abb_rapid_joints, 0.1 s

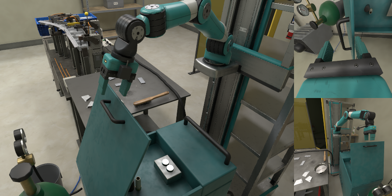R joints -20 50 49 14 60 96, 868 90 512, 36 0 -93, -93 0 -36, 62. Torso joints 840. Camera 1040 620 851, -40 -73 -56, -88 48 1
MoveAbsJ [-20.2,49.7,49.2,14.3,60.3,96.3], vmax, fine, tool0;
g_MoveTo 62.0;
Set_torso [839.8];

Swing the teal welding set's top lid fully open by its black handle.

MoveAbsJ [-20.9,43.4,63.0,12.2,53.0,99.8], vmax, fine, tool0;
g_MoveTo 91.3;
